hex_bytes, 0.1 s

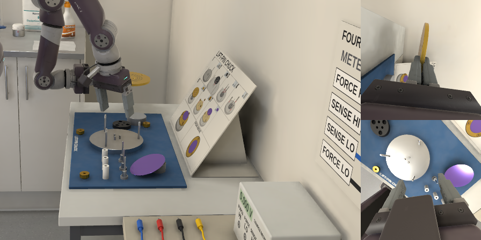R -140 497 1380, 15 96 22, 87 -3 -50, 76. L -207 524 1761, 95 1 31, 1 -100 0, 8. Base. Camera 642, 3 35 94, 100 -8 0

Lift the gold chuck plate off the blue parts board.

8DD76E8918137D478E310800800800800800800FFF800800800
